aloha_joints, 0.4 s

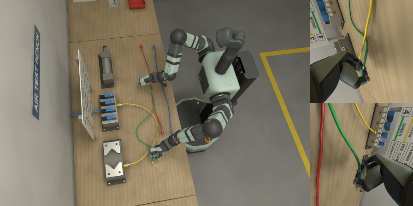R joints 137 -6 42 118 62 9 -18, 483 -135 84, 13 -68 -72, 92 36 -17, 5, tips 15 26 91, 17 49 91, 5 37 53, -8 36 47. L joints 147 31 -6 123 12 30 -81, 494 392 51, 25 65 -72, -84 52 18, 5, tips 15 -25 91, 16 -48 92, 5 -37 53, -8 -36 47. Torso joints 694. Base. Camera 620 645 1522, -12 -38 -92, -98 17 6
[2.560, 0.537, -0.102, 2.146, 0.203, 0.519, -1.420, 0.06, 0.015, -0.025, 0.091, 0.016, -0.048, 0.092, 0.005, -0.037, 0.053, -0.008, -0.036, 0.047, 2.389, -0.101, 0.740, 2.061, 1.083, 0.160, -0.319, 0.06, 0.015, 0.026, 0.091, 0.017, 0.049, 0.091, 0.005, 0.037, 0.053, -0.008, 0.036, 0.047, 0.694, 0.000, 0.000, 0.000]

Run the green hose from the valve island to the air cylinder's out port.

[2.535, 0.465, 0.026, 2.221, 0.150, 0.543, -1.496, 0.00, 0.016, -0.035, 0.086, 0.017, -0.039, 0.087, 0.005, -0.037, 0.053, -0.008, -0.036, 0.046, 2.458, 0.058, 0.705, 2.160, 0.939, 0.304, -0.598, 0.00, 0.016, 0.036, 0.086, 0.017, 0.040, 0.086, 0.005, 0.037, 0.053, -0.008, 0.036, 0.047, 0.694, 0.000, 0.000, 0.000]
